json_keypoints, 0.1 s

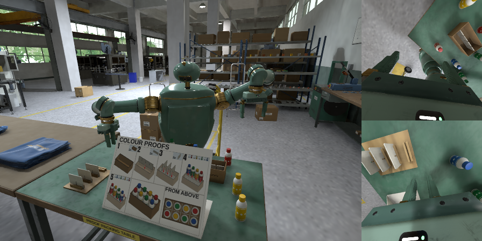R 359 -466 1011, 0 1 -100, -87 49 1, 26. L 447 274 1147, 0 0 -100, 0 -100 0, 110. Base. Camera 1319 -252 1432, -94 16 -31, 17 99 -1
{"right": {"points": [358.8, -467.7, 1130.8, 378.7, -477.9, 1010.7, 338.4, -455.0, 1011.0]}, "left": {"points": [447.6, 274.1, 1267.2, 447.2, 209.1, 1147.3, 447.2, 339.1, 1147.2]}, "base": [0.0, 0.0, 0.000]}

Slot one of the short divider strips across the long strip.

{"right": {"points": [370.6, -513.5, 1125.3, 390.7, -525.1, 1005.3, 350.4, -502.1, 1005.3]}, "left": {"points": [447.9, 274.2, 1267.1, 447.4, 209.3, 1147.0, 447.5, 339.3, 1147.1]}}
